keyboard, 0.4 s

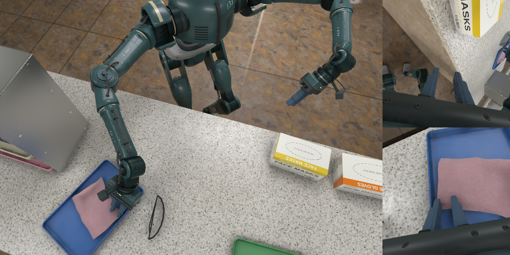R -266 870 122, -39 78 -48, -82 -6 56, 20. L 371 796 504, -59 75 -30, -67 -66 -34, 29. Camera 891, -1 89 45, 100 1 0

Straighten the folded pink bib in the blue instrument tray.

R> d2 f1 s2 x5
